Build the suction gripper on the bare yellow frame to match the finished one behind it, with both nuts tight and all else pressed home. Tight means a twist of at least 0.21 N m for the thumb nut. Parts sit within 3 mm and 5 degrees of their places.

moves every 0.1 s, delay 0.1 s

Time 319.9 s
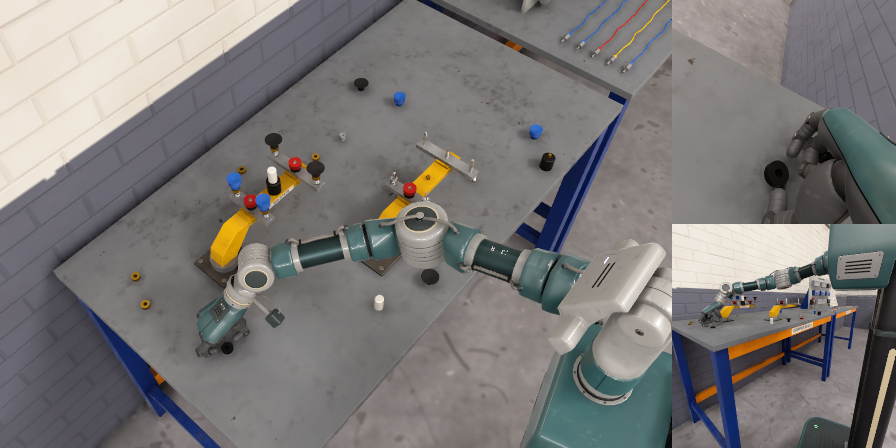C556 R438827399500600500416500446021t517522606i517572607m506544574r490540566l478539560e537763422

hold
R501501499
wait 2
Rt500502501i500498501
Rt500504501i500496501
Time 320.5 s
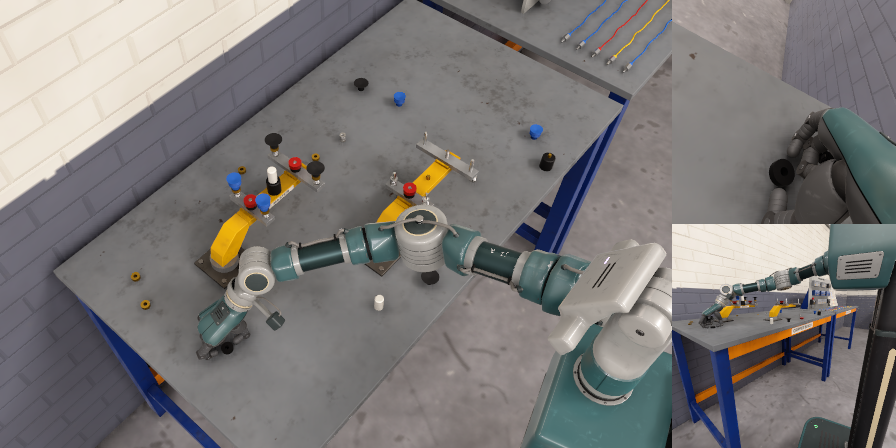C556 R438829399500600500416499446021t517522606i517572607m506544574r490540566l478539560e537763421

Rt500504500
Rt500504500i500495500
Ri500495500
hold
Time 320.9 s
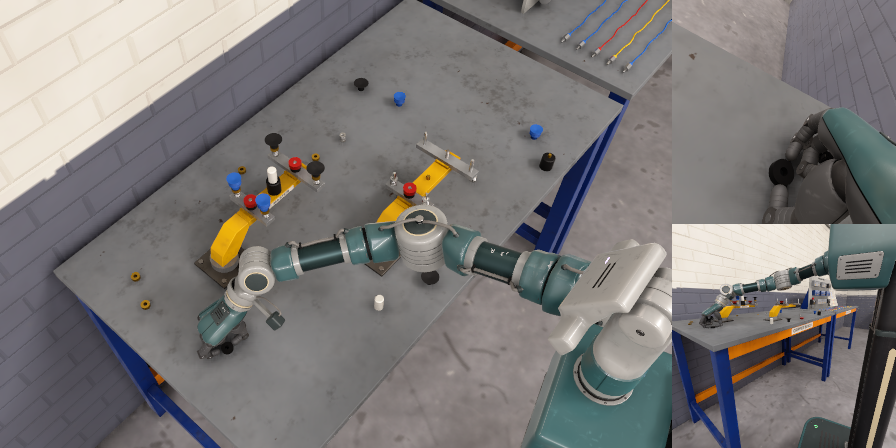C556 R438828399500600500416499446014t517526606i517567607m506543574r490540566l478539560e537763421

Rt501502500i501495500
Rt501503500i501495500
Rt500501500i500500501
Rt500501499i500499499m500500499r500500499l501500499
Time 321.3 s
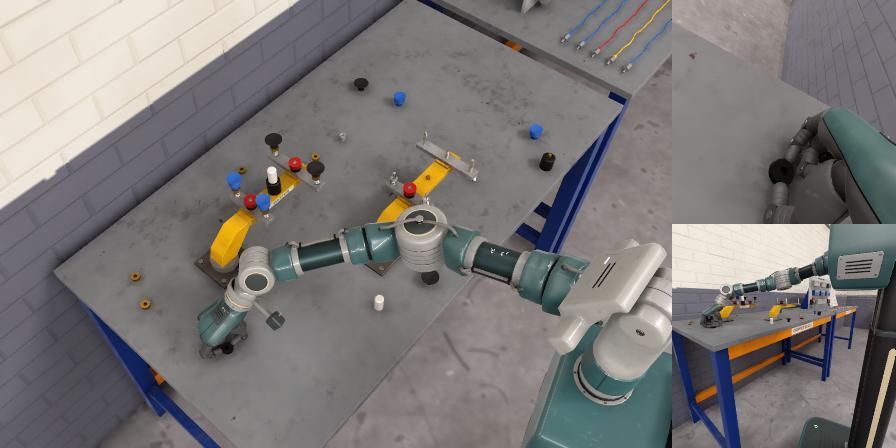C556 R438828399500600500416500446010t517528607i518563608m506543574r490540566l478539560e537763421

R501499499t500503498i500497498m500500497r500500497l501500497
R501493499t501505498i501495498
R503485500m500500497r500500497l501500497
R512478508501499500500t500505499i501493498m500500497r500500497e509486518
R523476518500498500500t500505498m500500497r500500497l500500498e517484529
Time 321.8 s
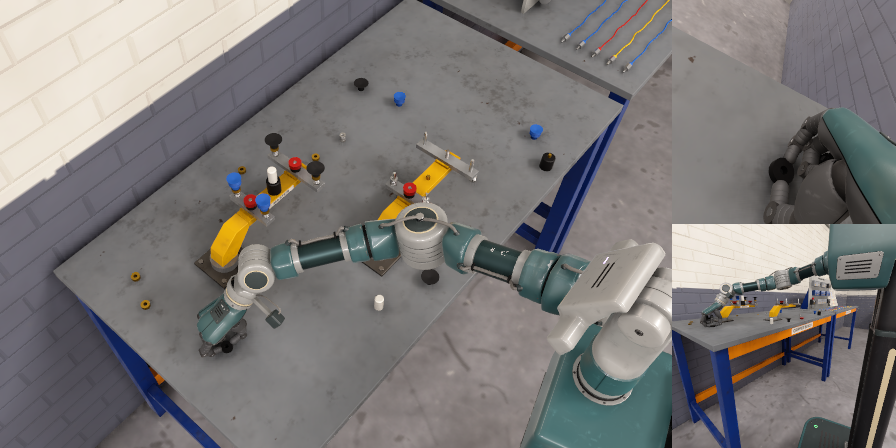C556 R439825399500600500416500446009t518529606i518563608m506543571r490540562l479539556e539760425

R533477527500497500500m500500497r500500497l500500498
R538478532500497500500i501493497m500500497r500500497l500500498
R540479534500497500500
R541480533500496499500m501500497r500501498l500501498
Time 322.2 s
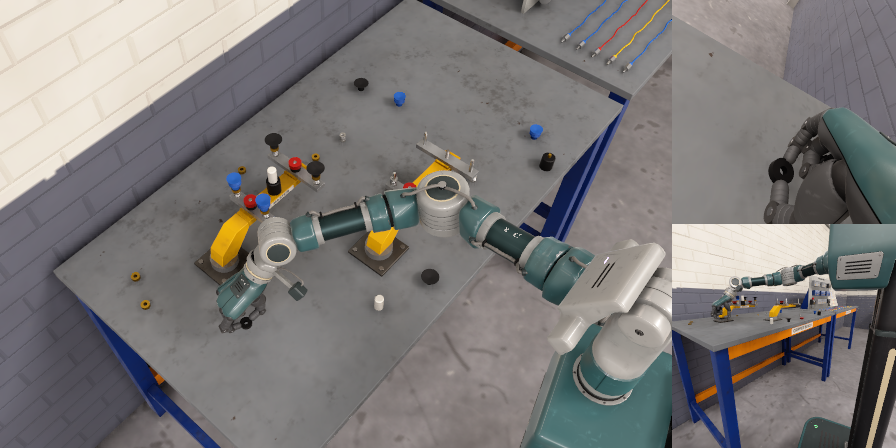C556 R453815412499600501418500443009t518530606i518563608m506544567r490540559l479539554e553755442

R541480533500496499500e537491527
R540480534500495499500e536491523
R541480534500495499500m500501498r499501499l500501499e536493520
R541480534499495500500e537494518
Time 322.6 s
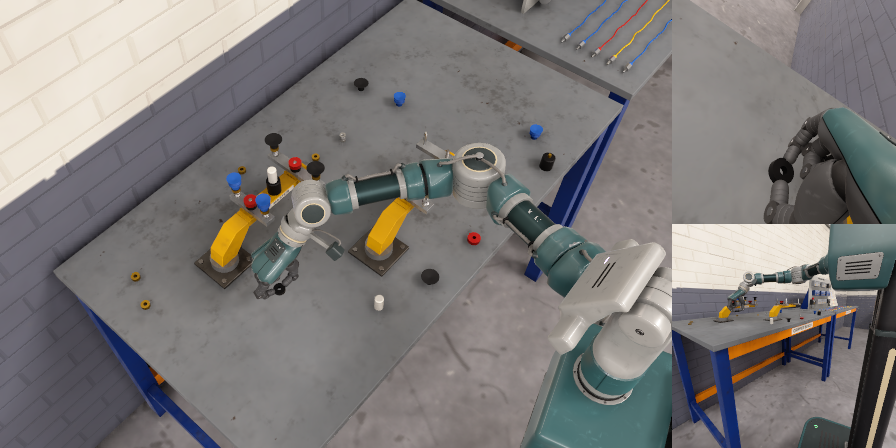C556 R470807426500600501422500438009t518530607i518563608m507544564r490541557l479540552e570751452

R541480534499495500500e536495515
R541480534500495499500r500501499l500501499e534495512
R540480534500495499500e533493510
R540481534500494499500
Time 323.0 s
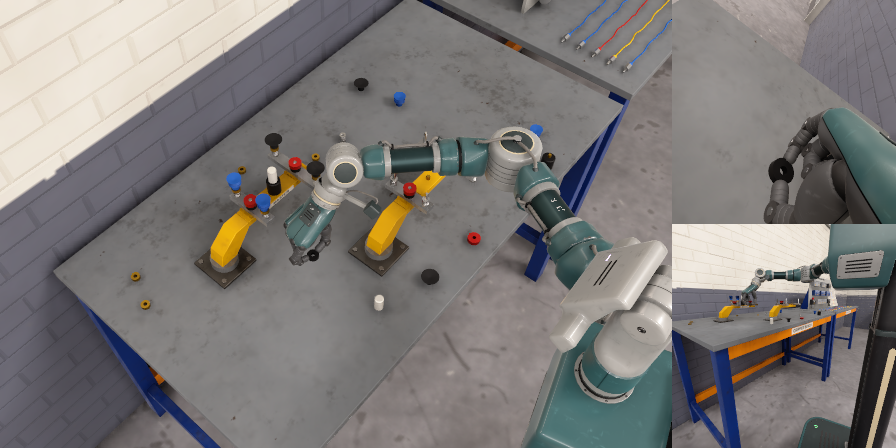C556 R487799441500600500426500433009t518530606i518563608m507545563r490542556l478542551e586748458

R540480534500494500500
R541480534500495500500
R541480534500495499500
R540480534500495499500e523493502
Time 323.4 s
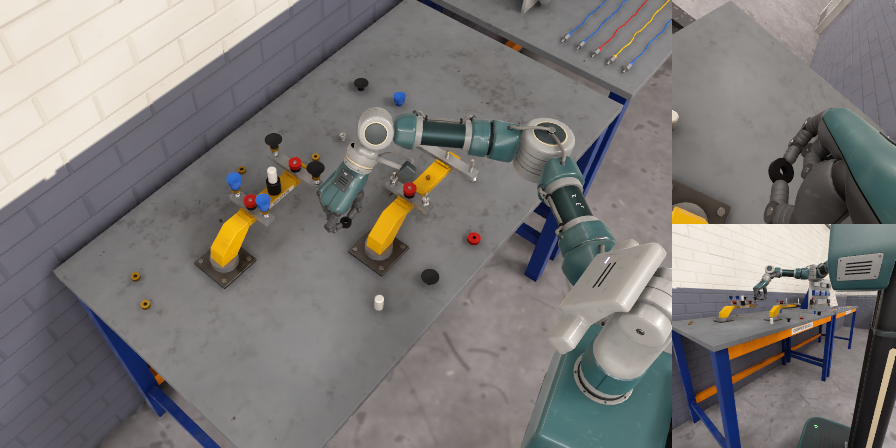C556 R505791456499600500432499427009t518530606i518563608m507545563r490542556l478542551e600747460

R540481534500495499500e522492501
R541483534500495499500e521494500
R542486535500495499500e518496500
R542490536500495500500
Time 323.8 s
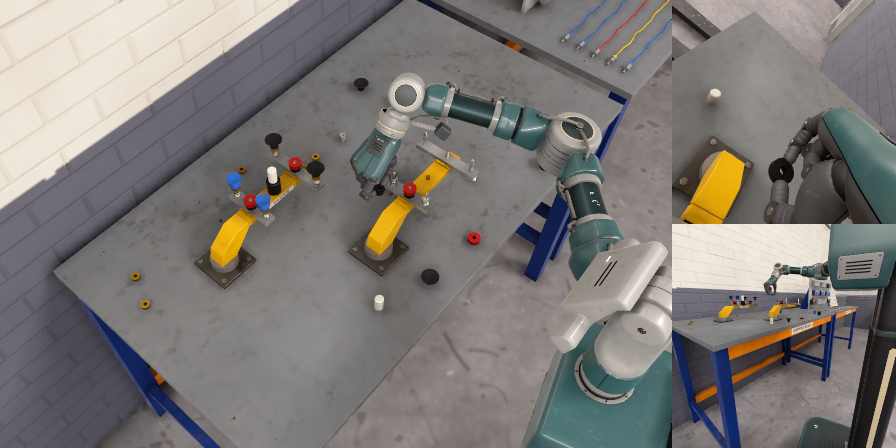C556 R522783471500600500437500422009t518530606i518563608m507545563r490542556l478542551e609744460

R542495536500495500500
R542500536501496499500
R542503535501496499500
R541506534500497499500
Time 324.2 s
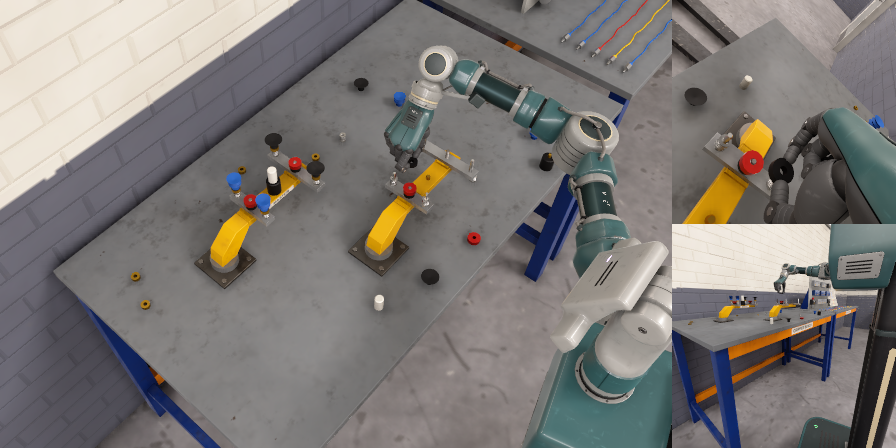C556 R540782487499600500442500418009t518530607i518563608m507545563r490542556l478542551e615744460

R538507531500497499500
R533506527
R525505520501498500500
R517503512
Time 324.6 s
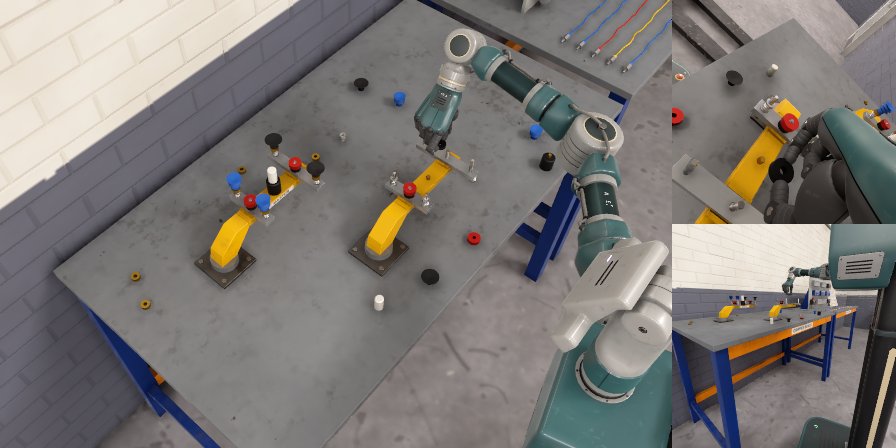C556 R554784499500600500445499416009t518530607i518563608m507545563r490542556l478542551e615744460

R508501505
Rt499505498i502492496r500501500
hold
hold
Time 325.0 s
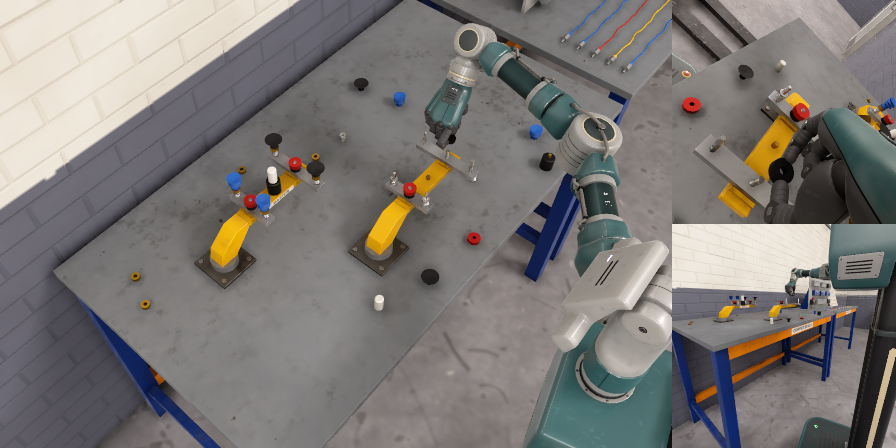C556 R558786502499600500446500416009t517530607i518563608m507545563r490543556l478542551e615744460

R501505498500500499500
R501511499
R500514499499500500500e495501501
R500514498499500500500
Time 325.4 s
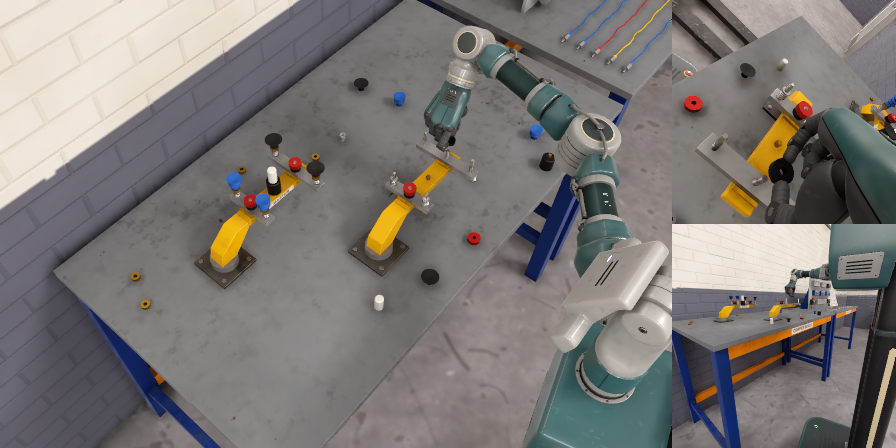C556 R558789503500600500446500416009t517530607i519563608m507545563r490543556l478542551e614745460

R501511498
R501508498
hold
hold
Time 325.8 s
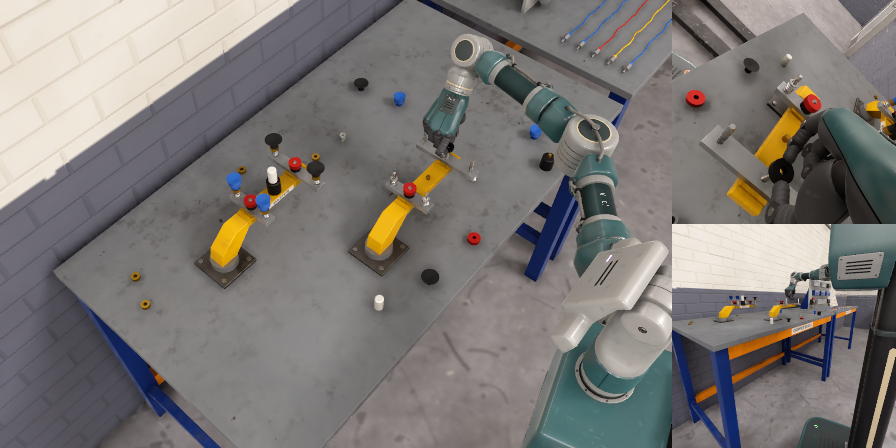C556 R559793503501600499446499416009t517530607i519563608m507545563r490543556l478542551e614745460

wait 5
R501500497
R501501497
R501502498
R500502498
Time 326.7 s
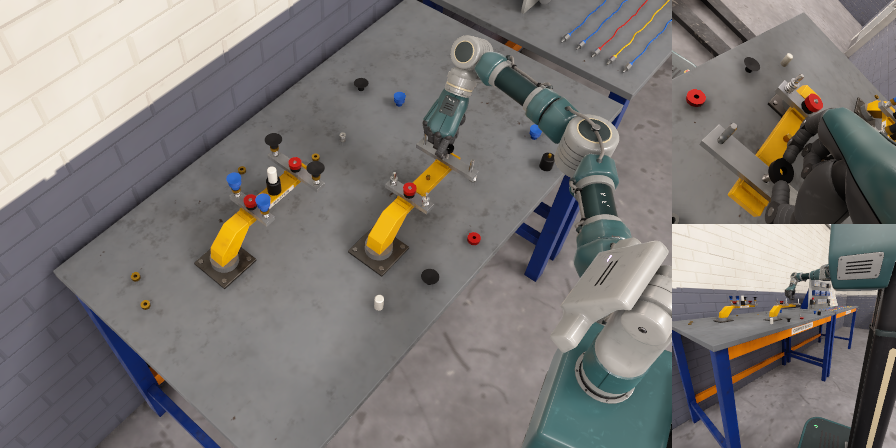C556 R559794502501600499446499416009t517530607i519563608m507545563r490543556l478542551e615746460

R500503498
R500503498
hold
hold
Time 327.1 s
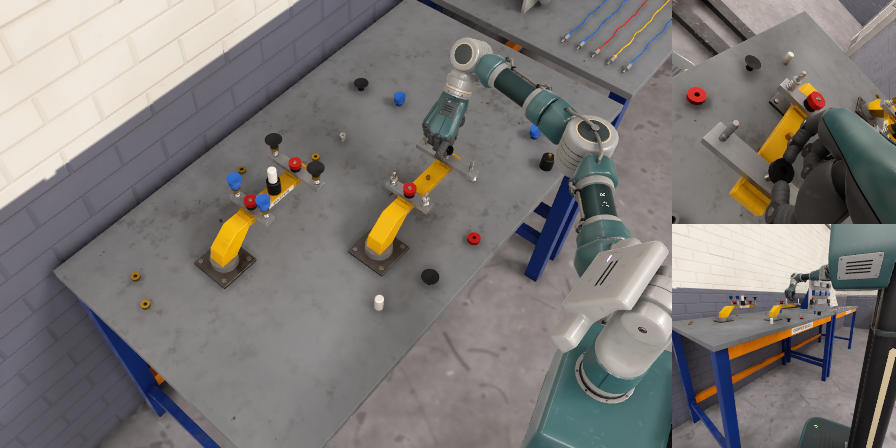C556 R558795503500600499446499416009t517530607i519563608m507545563r490543556l478542551e614746460

hold
R501503498
R501507498
R501509498
R500508498
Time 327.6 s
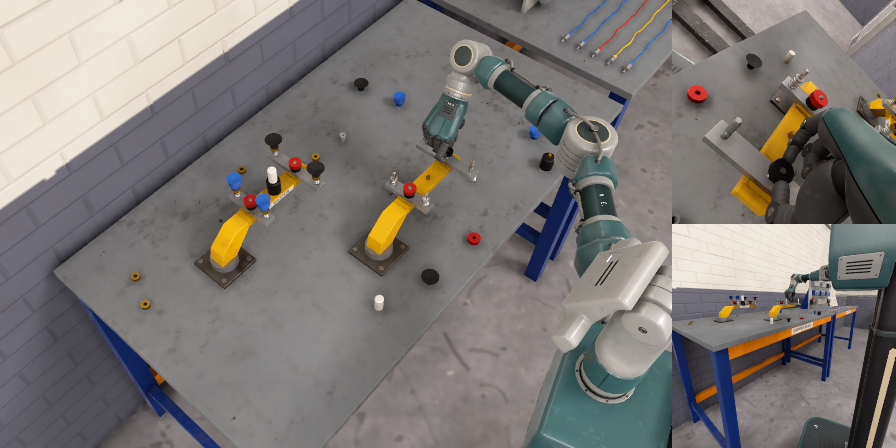C556 R559797503501600499446499416009t517530607i519563608m507545563r490543556l478542551e614747460

R500506498
R501505498t501505498
hold
hold
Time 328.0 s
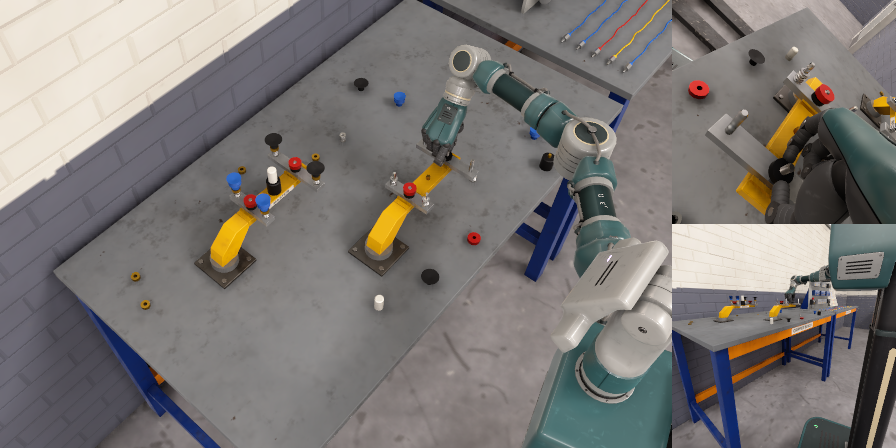C556 R558800502500600499446499416009t517530607i519563608m507545563r490543556l478542551e614748460

Rt501503498i501494497
Rt500501499i500498499
R500500498500499500500t500499500i500501500
Rt499498500i500501500
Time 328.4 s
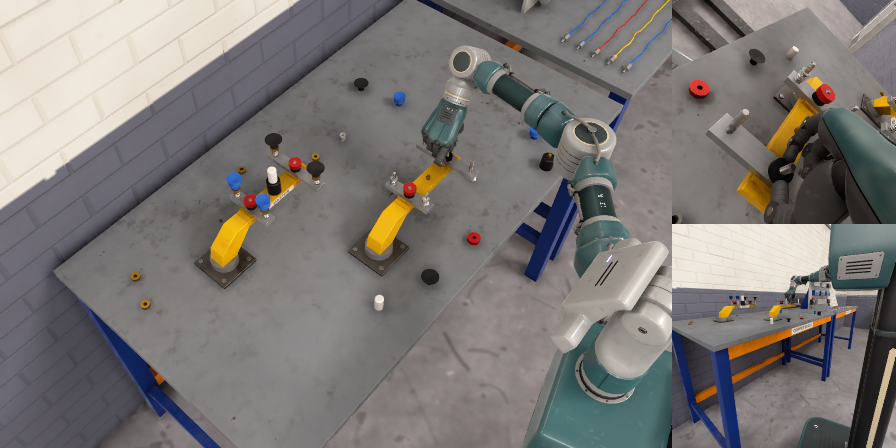C556 R559800503500600499446499416009t518530607i519563608m507545563r490543556l478542551e614748460

R500500498500500500500t499497500i500502500
R501498498t499497500i500502500
R501491498t499494501i499506500m500500502r500499501l500499501
R500482498t500494500i499507500m500499506r500500503
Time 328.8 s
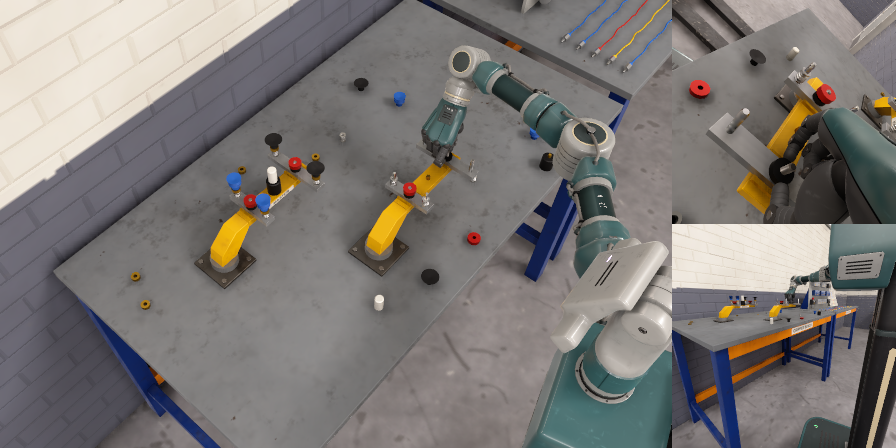C556 R559800503501600499447499415014t517526606i518566608m507545563r490543556l478542551e614747460

R500471497500501500500t500496500i499505500r500499504l500499504
R498462495t500499500i499502500m499500506r500497504l501497505
R488459489m499500506r500497504l501498505
R476460482501501500500r500498504l501499504
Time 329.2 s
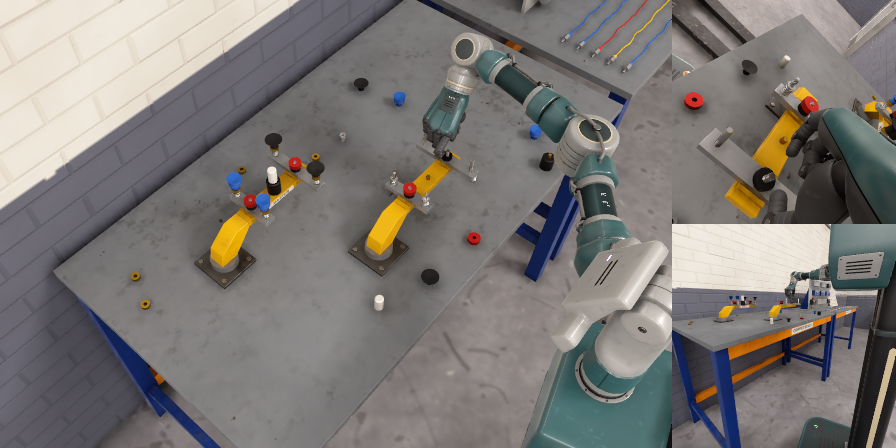C556 R558787502500600499446499416021t516521607i517572608m506544570r490540561l478539556e614744460

R470467479m500500503r500500502
R471474479501501501500r500500502e490491500
R478482483l500500501
R486488487r500500502
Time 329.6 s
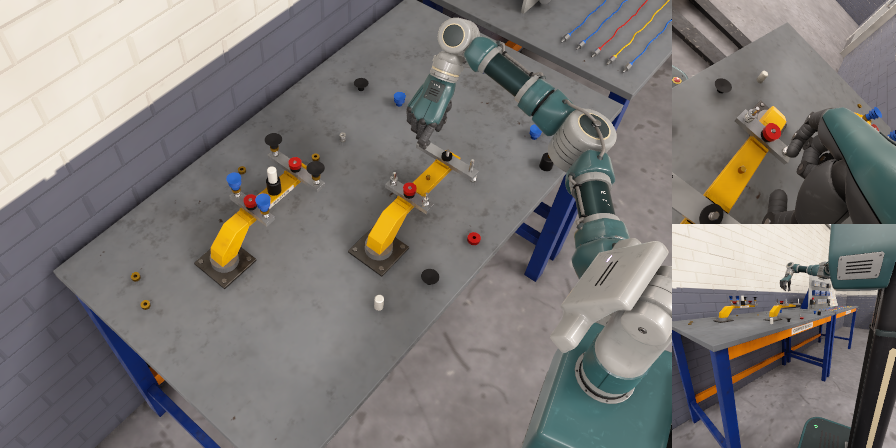C556 R545774494500600500445500417021t516521607i517572608m506544574r490539564l479539559e611741460

R493494493500500500500r500501501
Rr500501501
R500499498
hold
